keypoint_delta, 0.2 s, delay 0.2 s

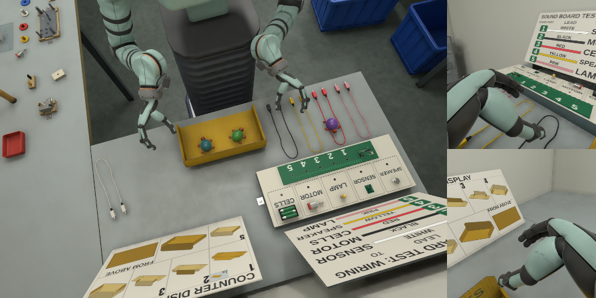R -216 683 273, 50 64 -58, -76 0 -65, 60, tips 13 3 105, 18 76 106, 4 75 105. L 169 737 389, -8 61 -79, -97 14 21, 62, tips 13 -2 105, 17 -77 106, 3 -76 105. Base. Camera 853, -5 94 33, 100 6 0

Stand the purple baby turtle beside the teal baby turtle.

R500500500504500503497500497t500500500i500500500m500500500 L582515515522496488516496505t500500500i500500500m500500500 B500500500
